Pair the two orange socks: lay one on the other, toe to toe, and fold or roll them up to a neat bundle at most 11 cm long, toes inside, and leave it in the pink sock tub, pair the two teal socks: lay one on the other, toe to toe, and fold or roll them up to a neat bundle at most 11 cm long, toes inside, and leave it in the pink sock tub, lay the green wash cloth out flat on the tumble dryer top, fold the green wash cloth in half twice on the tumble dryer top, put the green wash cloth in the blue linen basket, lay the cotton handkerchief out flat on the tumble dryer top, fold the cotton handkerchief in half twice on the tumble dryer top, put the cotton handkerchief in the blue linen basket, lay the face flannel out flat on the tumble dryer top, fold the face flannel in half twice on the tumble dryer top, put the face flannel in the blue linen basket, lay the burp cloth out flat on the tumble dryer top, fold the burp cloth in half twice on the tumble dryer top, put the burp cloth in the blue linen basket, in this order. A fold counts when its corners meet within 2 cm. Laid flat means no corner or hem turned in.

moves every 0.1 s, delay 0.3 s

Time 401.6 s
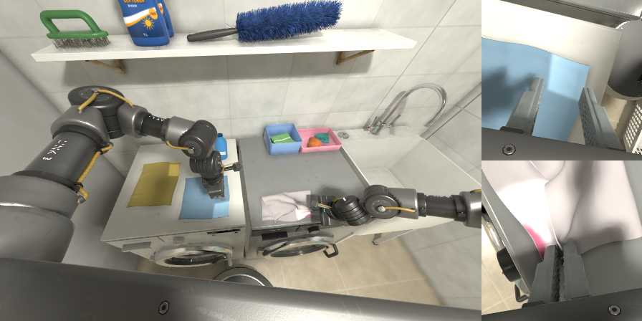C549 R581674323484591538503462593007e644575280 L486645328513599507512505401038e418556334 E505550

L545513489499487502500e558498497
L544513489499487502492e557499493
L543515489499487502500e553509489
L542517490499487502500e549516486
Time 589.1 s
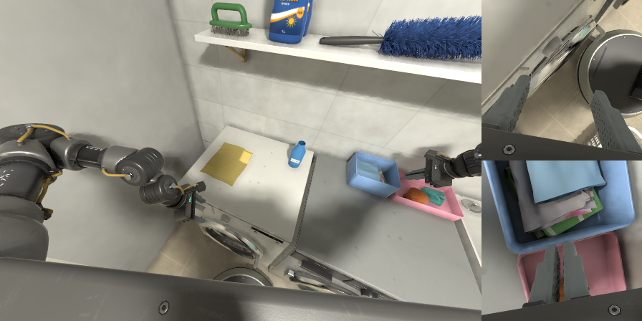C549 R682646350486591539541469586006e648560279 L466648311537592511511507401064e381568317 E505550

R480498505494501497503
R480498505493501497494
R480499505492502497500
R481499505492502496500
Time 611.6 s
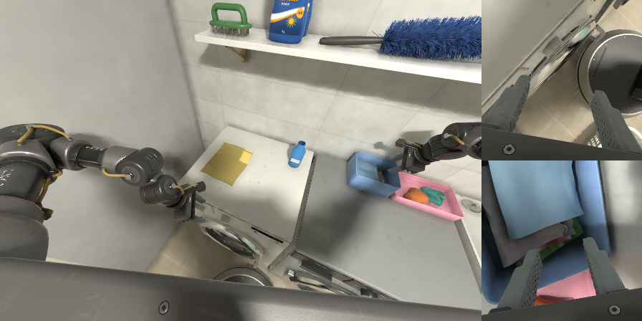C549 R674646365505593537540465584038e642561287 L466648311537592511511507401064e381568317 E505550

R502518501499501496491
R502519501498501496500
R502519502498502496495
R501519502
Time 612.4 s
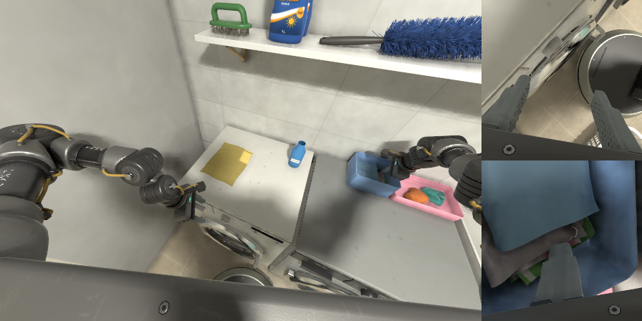C550 R676661366515593534540463584000e634572294 L466648311537592511511507401064e381568316 E505550

R502501505502500499500e495505503
R503500507503500498500e496505502
R504501508504500498500e495506502
R504501509504500498500e494507503
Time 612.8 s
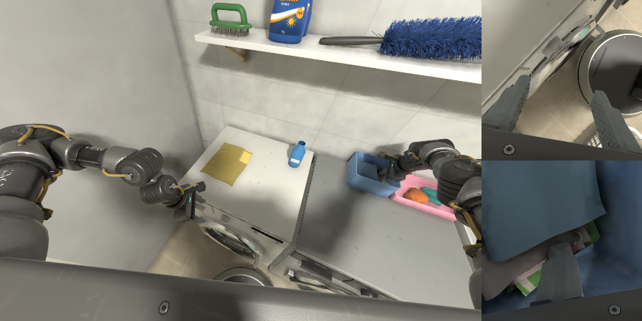C549 R677665368516593534540462584000e629576297 L466648311537592511511507401064e381568316 E505550

R505500509504500498500
R505501510505500498500
R505500509505500498500
R504500507504500498500e496506501
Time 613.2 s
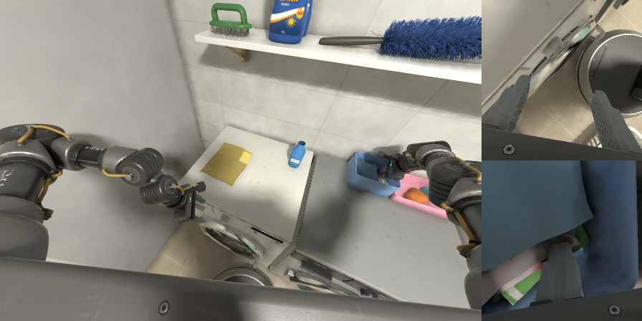C549 R678665371519590539539457581000e627579298 L466648311537592511511507401064e381568316 E505550

R502499506e498503500
R501497503e502497500
R500492500499500500500e505491499
R500487497498500501500e512483497
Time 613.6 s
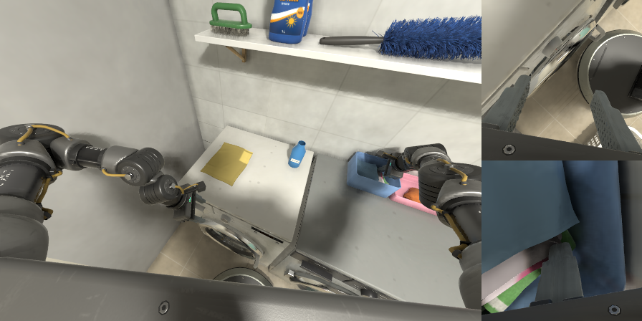C549 R680665374521587545537451579000e624582299 L466648311537592511511507401064e381568316 E505550

R498484496498500501514e517479494
R497482495498500502509e519477492
R496481495497499503513
R495482494497499503500
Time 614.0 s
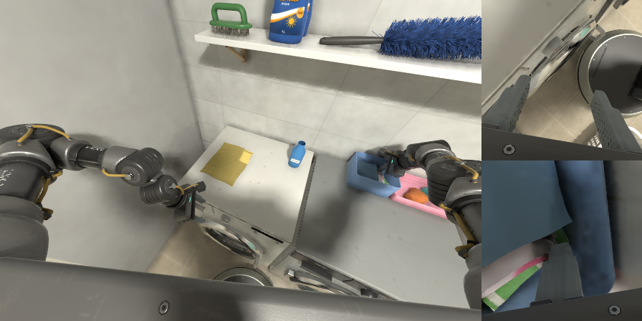C550 R680661374521588543538452579000e626579299 L466648311537592511511507401064e381568316 E505550

R494483495498499502506
R494483495498499502500
R495483495498500502500
R496486495499500502500
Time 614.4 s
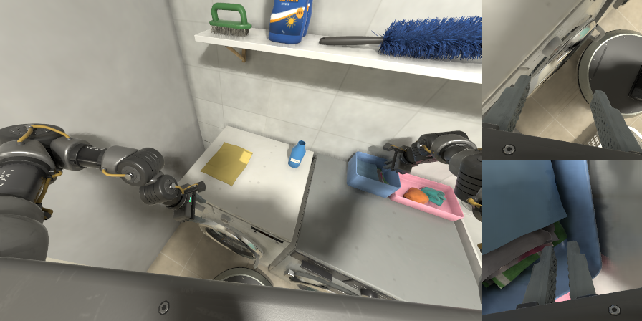C549 R678654372517590540539456581017e633570296 L466648311537592511511507401064e381568316 E505550

R496490496
R498495498499500501500
R499498500499500501505
hold
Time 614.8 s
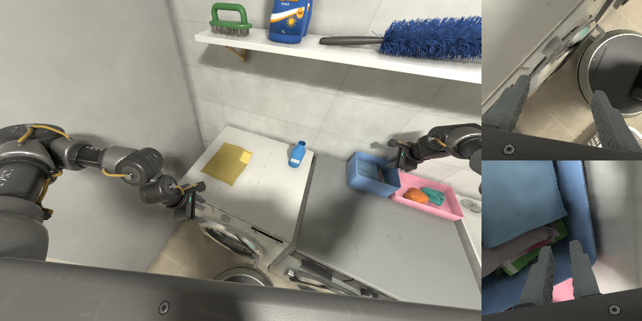C549 R677648370515591539539459582017e638563292 L466648311537592511511507401064e381568316 E505550

R500500500
hold
hold
R497498496 L499500500500501500500
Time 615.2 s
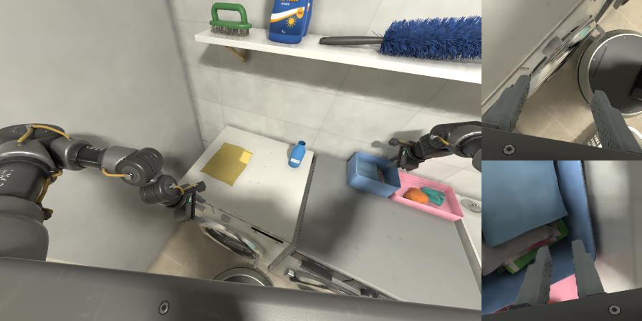C550 R676647370514591538540460583022e638562292 L466648311537592511511507401064e381568316 E505550

R494495491499500501500 L499500502500502501497
R486489483497499503500 L497500504500503501507
R478485476496499504504 L496500506500504501505
R468484472496499505500 L495500509500504502500
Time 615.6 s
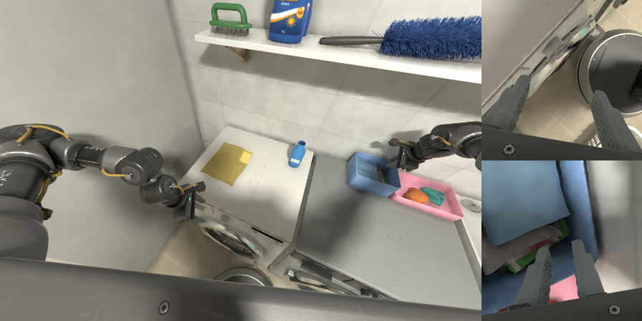C550 R675646369514592538539460583022e639562291 L465648311537593510511507401064e381568316 E505550

R459485472495499505504 L494500512500504502505
R455489474495499505500 L494501515500505502500
R452492476495499505500e508490486 L493502517500505502500e499497499
R451496478495499505500 L493501517500505502500e499495500
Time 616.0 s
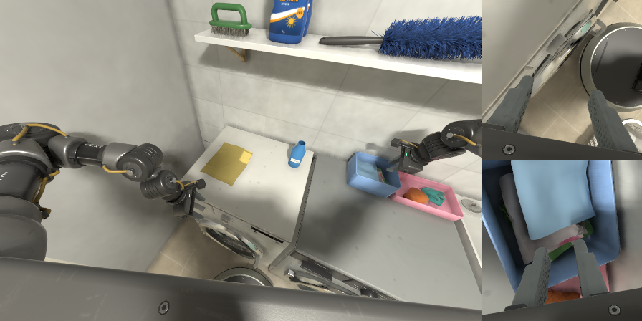C549 R665640359508594533541466585029e647556281 L464648315535593508505507400056e380567316 E505550

R450498481496499505503 L494501516500504502496e499495501
R448500484497499504500 L494501516500504502500e502494502
R448501488497500503500 L495501516500504502500e502496502
R447503492498500503500 L495501517501503502500
